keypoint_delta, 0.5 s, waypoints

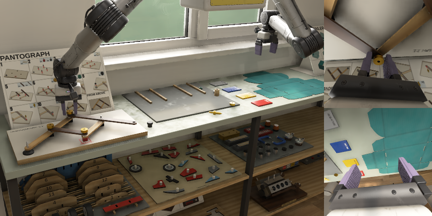R 549 411 1808, 0 100 0, 87 0 50, 94. L -345 532 1258, 0 100 0, -96 0 -27, 31. Base. Camera 600, 1 38 93, 100 -2 0

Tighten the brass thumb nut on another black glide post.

R500500500499500500499499500 L500501500535500464462500535 B500500500
